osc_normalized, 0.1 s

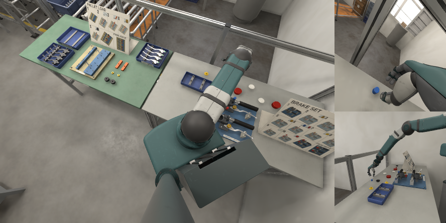R 441 -625 63, 0 0 -100, 50 -87 0, 32, tips 15 24 124, 23 71 126, 6 71 125. Base. Head -25 68. Camera -9 149 934, 34 -16 -93, -42 -91 0

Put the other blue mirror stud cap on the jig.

[0.019, 0.018, -0.063, 0.000, 0.001, 0.007, 0.34, 0.000, 0.000, 0.000, 0.000, 0.000, 0.000, 0.000, 0.000, 0.000, 0.000, 0.000, 0.000, 0.000, 0.000]
